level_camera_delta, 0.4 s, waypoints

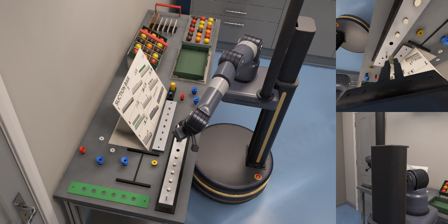R 105 1080 936, -20 89 41, -86 5 -51, 13. Base. Camera 1213, 3 71 71, 100 -5 0

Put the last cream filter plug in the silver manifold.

R507549483500497498494 B500500500
